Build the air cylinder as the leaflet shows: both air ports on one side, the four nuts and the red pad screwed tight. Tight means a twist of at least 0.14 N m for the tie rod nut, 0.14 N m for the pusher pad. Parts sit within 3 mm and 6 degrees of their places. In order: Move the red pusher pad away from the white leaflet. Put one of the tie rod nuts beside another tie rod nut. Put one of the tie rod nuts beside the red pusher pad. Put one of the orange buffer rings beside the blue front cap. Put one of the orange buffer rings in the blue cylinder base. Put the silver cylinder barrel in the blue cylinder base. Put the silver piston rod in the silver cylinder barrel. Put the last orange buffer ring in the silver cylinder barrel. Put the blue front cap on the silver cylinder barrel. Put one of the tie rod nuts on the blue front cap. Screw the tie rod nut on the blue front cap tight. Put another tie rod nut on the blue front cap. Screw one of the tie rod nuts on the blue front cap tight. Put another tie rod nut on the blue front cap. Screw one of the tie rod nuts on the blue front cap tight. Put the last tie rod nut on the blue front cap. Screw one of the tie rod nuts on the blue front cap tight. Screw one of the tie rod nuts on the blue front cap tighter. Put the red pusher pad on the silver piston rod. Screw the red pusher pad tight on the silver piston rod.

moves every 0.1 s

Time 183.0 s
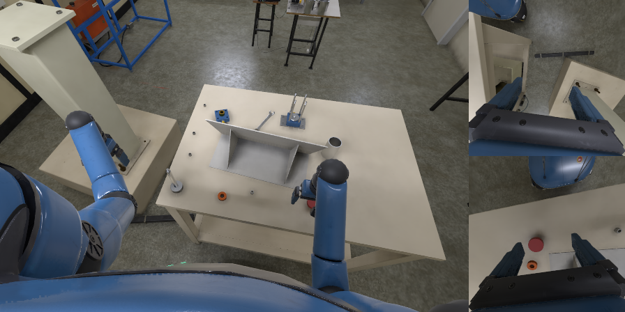C557 R567688319500600500402500519094e558653244 L381688364500600500402500519094e424639297 E511557

hold
R501501500501507502500 L508502505500495498500
R503503500502519505500 L521505512500488495500
R505505501502530508500 L537507519498480491500
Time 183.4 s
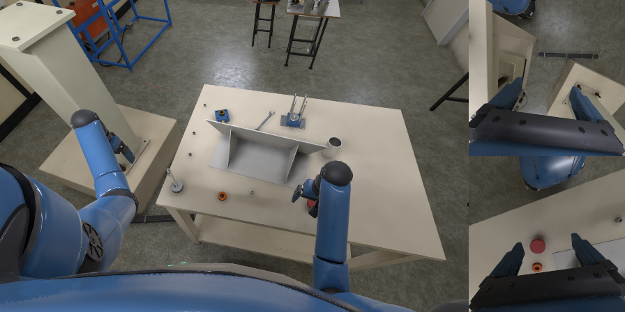C557 R568688319497600502405496532094e558653243 L386689366504600500401504511094e425639298 E511557

R506506502502538511500 L551507524496472488500
R507506502501542513500 L559507525494468487500
R507505502500543514500 L561507522491466486500
R506503502499543515500 L562505518488466486500
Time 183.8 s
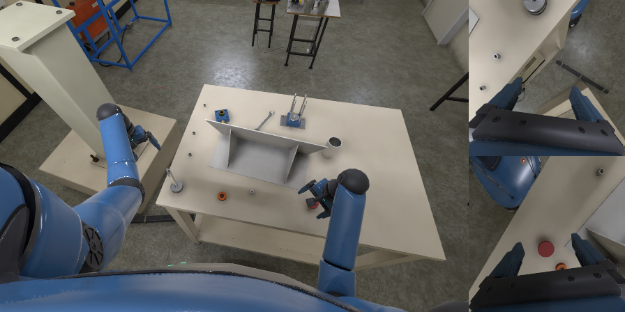C557 R571691320479597511452480585094e558654240 L414693377526596496413522457094e429636305 E511557

R506502502498542515500 L564503515485467487500
R507501502498541516500 L564501511482467488500
R508499503497540517500 L563499508480468489500
R508498503496539517500 L556498505481473491500
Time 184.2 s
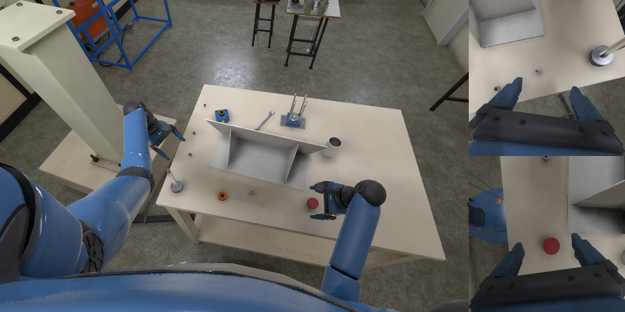C557 R574691322466591525518480596094e558654237 L442693382546588487448515416094e435632312 E511557

R508498503496537517500 L546498502483478494500
R508498502496534517500 L533498500487484496500
R507498502496531517500 L522498500491490497500
R505503502497523513500 L512499499494494498500
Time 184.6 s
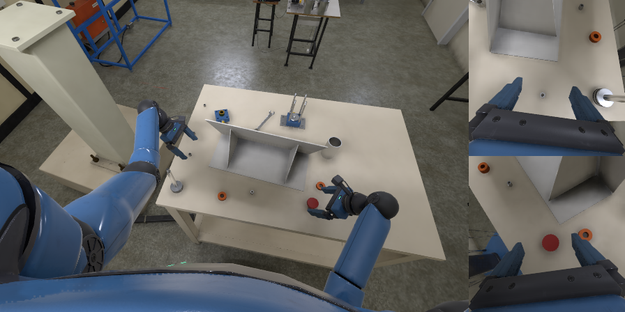C557 R577691323460584537562495578094e557654235 L454693382553583483467502406094e439630315 E511557

R503512501498512506500
R501512500499504502500 L500500500
R500505500
hold
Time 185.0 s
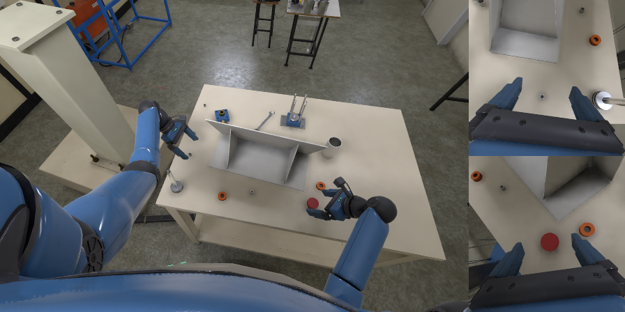C557 R578695323459582540570501571094e556654234 L455693382554582482469500405094e439630316 E511557

hold
R496511506501498500474
R493522512500497500500
R495522509
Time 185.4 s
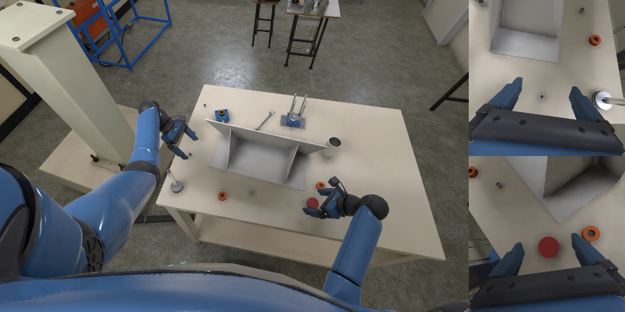C557 R576701326458582539568501573087e558654236 L455693382554582482469500405094e439630316 E511557

R499517503
R500510500
hold
hold
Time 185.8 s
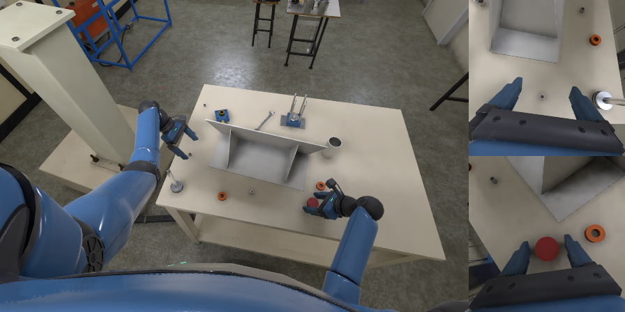C557 R576704326458582539568500573068e558654236 L455693382554582482469500405094e439630316 E511557

hold
hold
hold
R500500500500500500460
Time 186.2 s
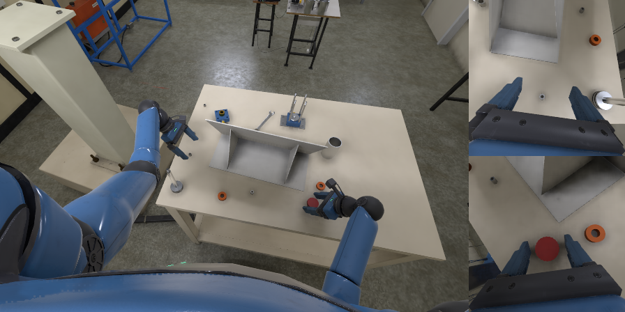C557 R576704326458582539568500573068e558654236 L455693382554582482469500405094e439630316 E511557

R500500500500500500460
R500499499500500500460
hold
hold
R500500500500500500460
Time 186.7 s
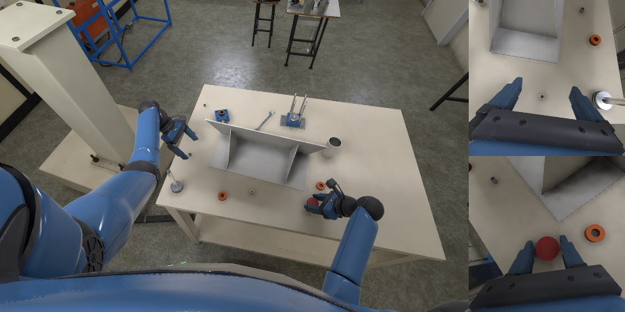C557 R576704326458582539568500573044e558654236 L455693382554582482469500405094e439630316 E511557

R500500500500500500460
R500500500500500500490
R500500500501500500490
R500500500501500500490
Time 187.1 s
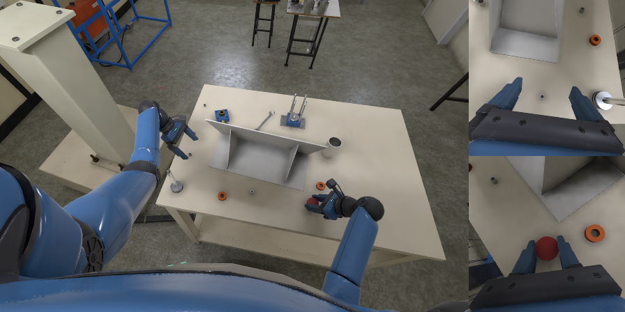C557 R576704326458582539568500573042e558654236 L455693382554582482469500405094e439630316 E511557

R500500500500500500500
hold
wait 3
R500489500 L500505504500486503500
R500478500 L500510508500471506500
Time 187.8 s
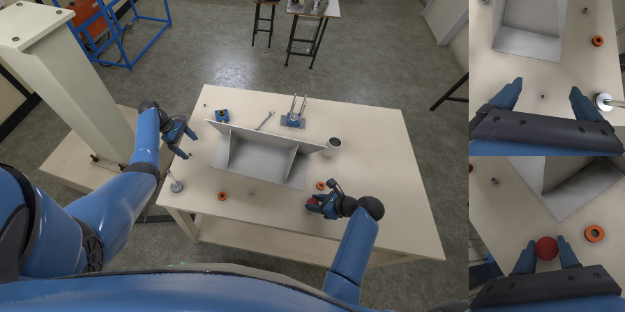C557 R576702326458582539568500573042e558654236 L455694383554583487477499403094e439632313 E511557

R500476500 L499510508501460505500
R500480499 L498505508502454503500
R500489499 L497497506503452498500
L497493503503456495500
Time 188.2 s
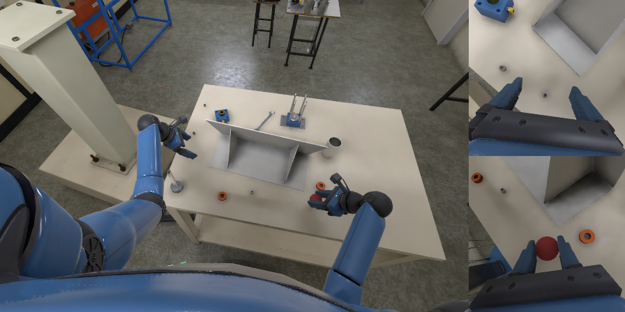C557 R576694326458582539568500573042e558654236 L455696386548586518534500406094e443645295 E511557

L497501501502471495500
L499510500502486497500
L499509500501495499500
hold
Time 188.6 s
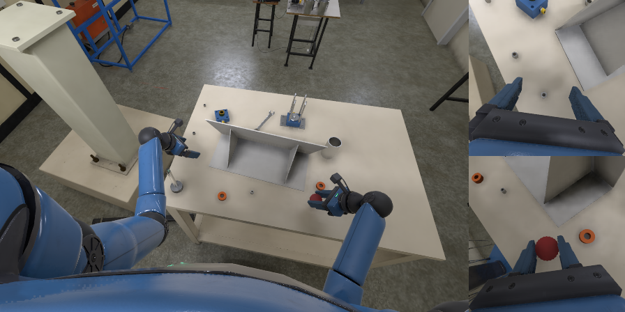C557 R576694326458582539568500573042e558654236 L454698387543582538567500426094e445648286 E511557

R500499500 L500500500500500500500
L500499500
hold
hold
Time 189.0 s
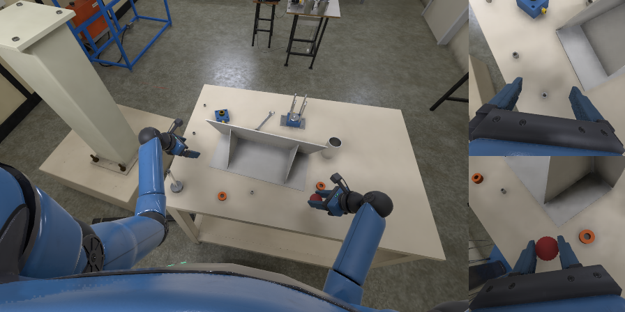C557 R576694326458582539568500573042e558654236 L454698387543582538567500426094e445648286 E511557

L499511498500499500460
L497521497500498500460
L497520498500499500460
L499514500500500500460
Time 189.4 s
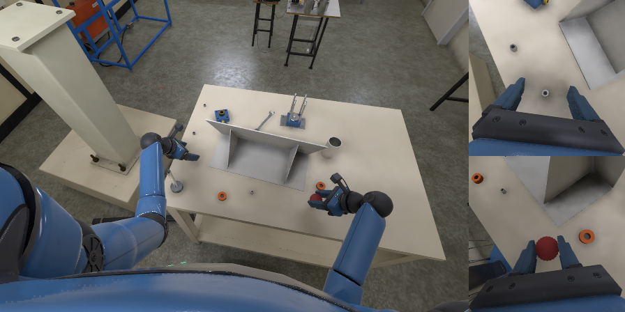C557 R576694326458582539568500573042e558654236 L453704386542582539568500427077e445649285 E511557

L500507500500500500460
L500501499500500500471
hold
hold
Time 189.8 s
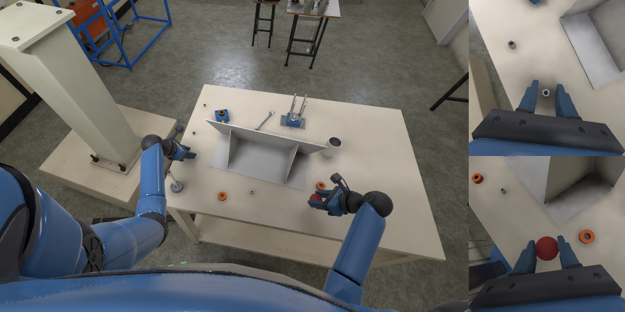C557 R576694326458582539568500573042e558654236 L453706386542582539568500427034e445649285 E511557

L500500500
hold
hold
L500500500500500500466
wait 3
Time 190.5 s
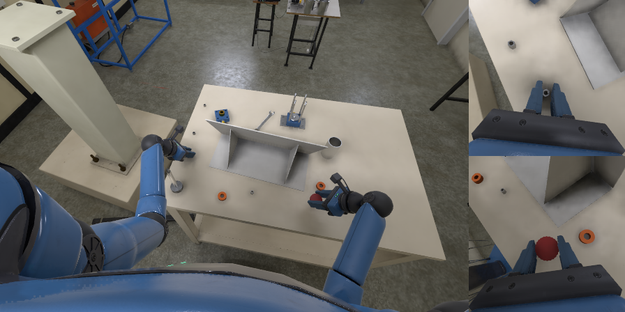C557 R576694326458582539568500573042e558654236 L453706386542582539568500427013e445648286 E511557

hold
hold
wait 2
R512501513499504500500 L500483500
R525502528499508499500 L499466503
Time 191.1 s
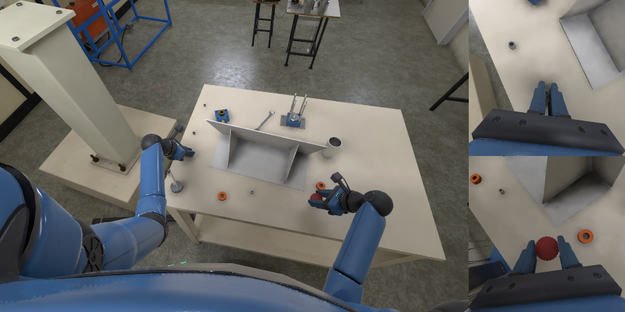C557 R579695329459582540570501571042e559654238 L453703386542582539568500427012e445649285 E511557

R535502539499512499500 L497458518501499501500
R542501545499515499500 L496459534501497501500
R546498547499516499500 L495471548500493500500
R546496547499516499500 L496486557499489500500
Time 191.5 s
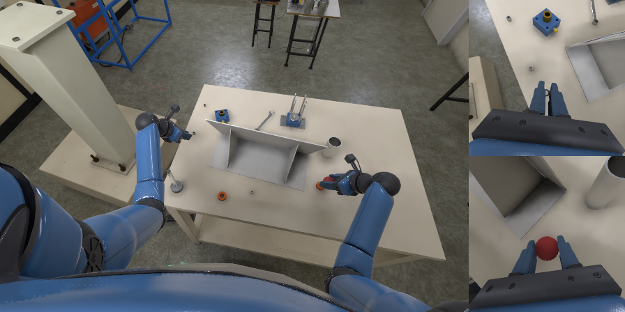C557 R593695345467583545582501558042e570651255 L451688397540582541571501429012e443644297 E511557

R546495545499517499500 L500500560499485500500
R547493543499517499500 L505508558499483500500
R549491541500518499500 L508504551500485500500
R551490540501520499500 L510496545501487501500
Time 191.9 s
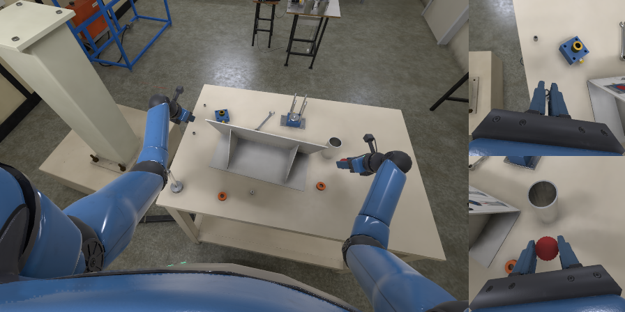C557 R617692367481584551595502532042e582642271 L453688425530583548586499448012e444629318 E511557

R553489539501521499500 L509493534502489500500
R554488536501522499500 L507494522502492500500
R551487530502521499500 L504498511501495500500
R545486524502519499500
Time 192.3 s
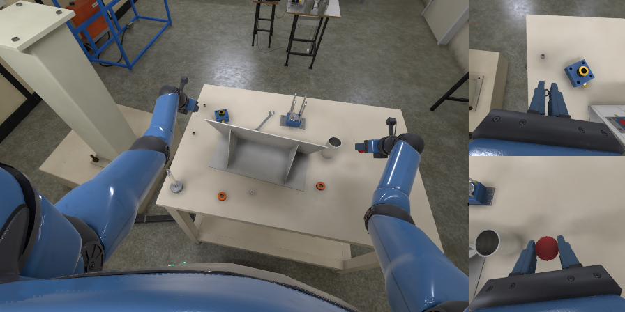C557 R637688382497583555600501504042e594628286 L456686436523582552591500459012e447618327 E511557

R534488516502515499500 L499499499500500500500
R523491510502510499500
R512495504501506499500
hold
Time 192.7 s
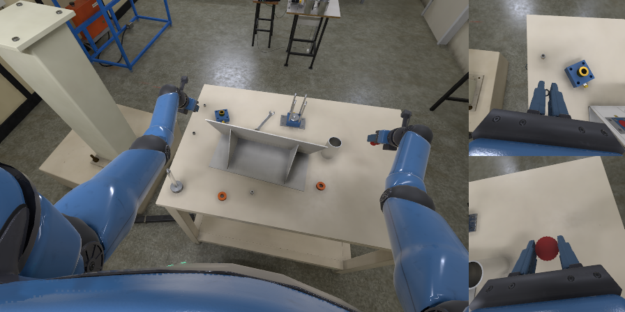C557 R651684388509582557599500484042e599619292 L456686436523582552592500460012e447618328 E511557

R500500500 L500500500
hold
hold
hold
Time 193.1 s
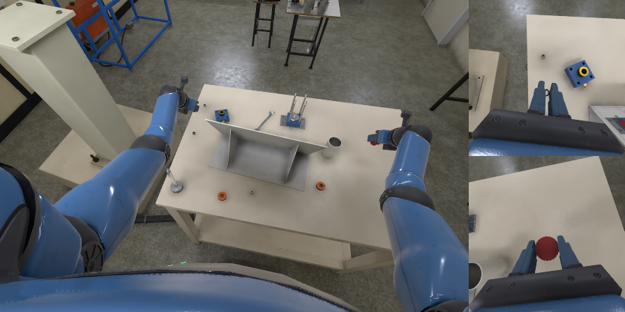C557 R651684389509582557599500484042e599619292 L456686436523582552591500460012e447618328 E511557

R500504499e500505500 L500504499e500505500
R500511499e500512500 L500512499e500512500
R500519500e500517500 L500519500e500517501
R500524501e501518501 L500524501e500518502
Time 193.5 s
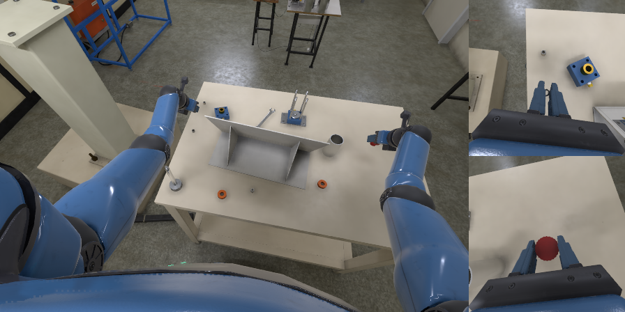C557 R651685389509582557599500484042e599619293 L456687436523582552592500460012e447618328 E511557

R500525501e501519501 L500525501e500518502
R500522500e500521500 L500522500e500520500
R499519499e500521499 L500518500e500521499
R500514499e499522499 L500514499e500523498
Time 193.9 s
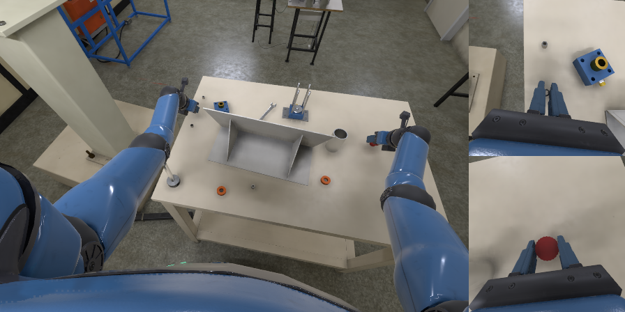C557 R651686388509582557599500484042e599618292 L456687436523582552591500460012e447616328 E511557

R500507499e499517498 L500506499e500518497
hold
hold
hold
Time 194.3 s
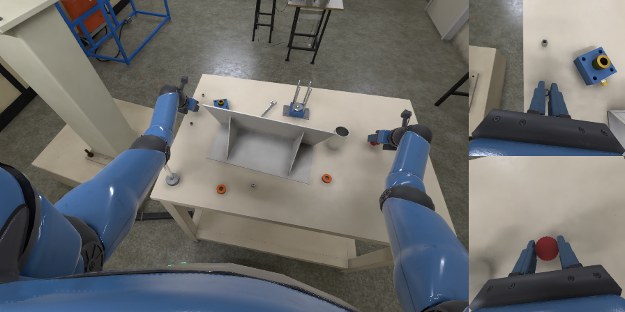C557 R651684388509582557599500484042e599620292 L456686436523582552591500460012e447618328 E511557

hold
R500502500 L500504500
R500505500 L500507500
R499507500 L500507500
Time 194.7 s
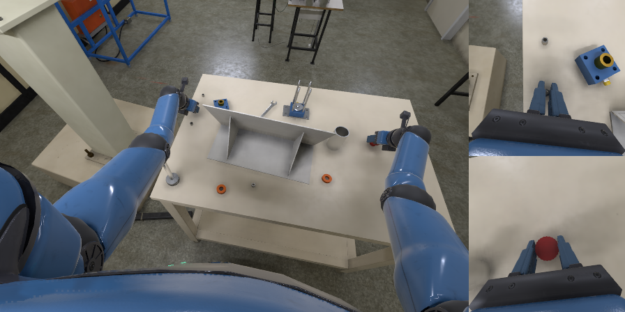C557 R651686389509582557599500484042e599619292 L456688436523582552591500460012e447617328 E511557

R499506500 L500506500
R500503500 L500504499
R500501499
hold
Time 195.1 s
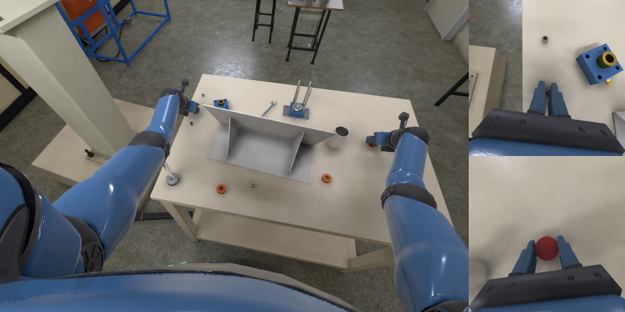C557 R651687389509582557599500484042e600618293 L456689436523582553592500460012e447616329 E511557

hold
R500501500500500500518 L500501499500500500514
hold
hold
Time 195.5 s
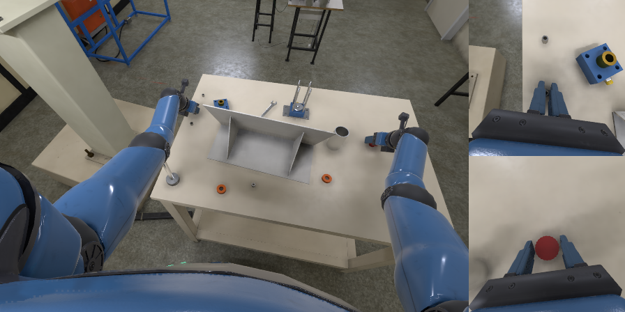C557 R651687389509582557599500484059e600619293 L456689436523582553592500460012e447617329 E511557

L500501500
hold
hold
hold
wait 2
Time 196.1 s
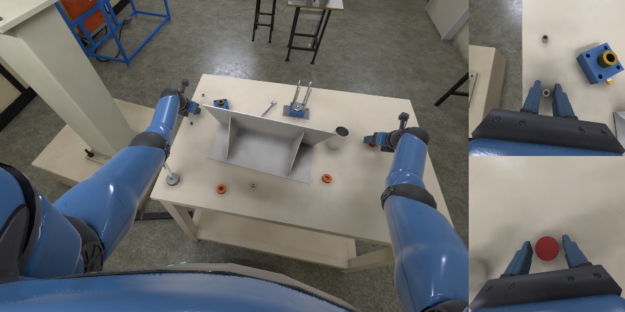C557 R651687389509582557599500484060e600618293 L456689436523582553592500460026e447616329 E511557

R500485499 L500484500
R498470498500499500500 L500469497499499499500
R490467491500495500500 L500467486498498497500
R481470484500491499500 L499471474497497495500
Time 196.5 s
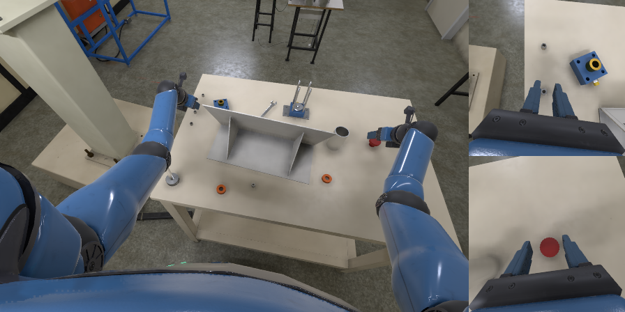C557 R649677387507582557599500487060e597624289 L456679433524582552592498461026e447623323 E511557

R475471479500488499500 L499473466496496495500
R467471473499486499500 L500474457495497496500
R461472467499485498500 L501477448494498496500
R456475464500485498500 L501482442494498497500
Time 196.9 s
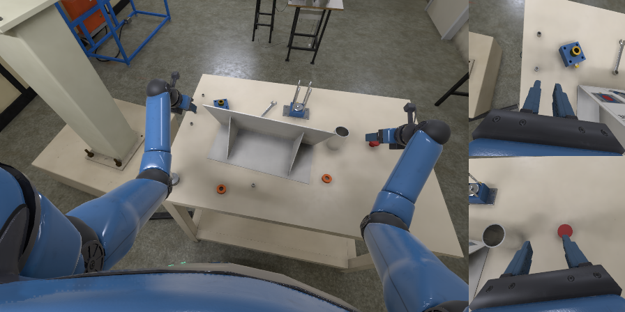C557 R635664375499582557600497507060e590635279 L456668415527584548594489466026e447636309 E511557

R453479463499485498500 L501486440494498498500
R451482463499485498500 L501489440494497498500
R450483464499485498500 L501490441495496498500
R450484464499485498500 L503490441497497498500
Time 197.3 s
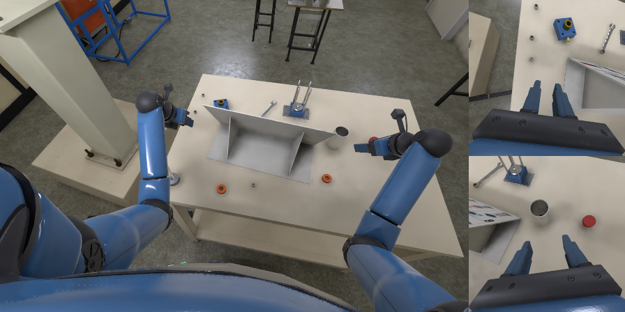C557 R614655359490583555596493528060e580644268 L456662389527586543595485472026e448646292 E511557

R450486465500485497500 L507490441499500499500
R450488466503484496500 L516493443501507502500
R447489469506483496500 L526500446504514504500
R443493475509482496500 L536511452506520505500
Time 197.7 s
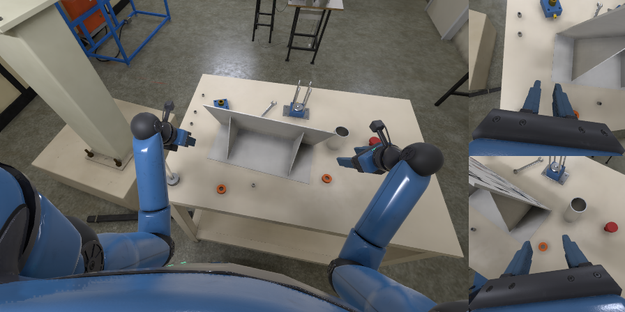C557 R592649344482581556586485549060e570650256 L463659364528586543592488463026e450652272 E511557

R439497481510480496500 L542519458506523505500
R437503486508478497500 L543523462506522503500
R436508489505476499500 L541525465505519501500
R436513490500474500500 L536523468504516500500
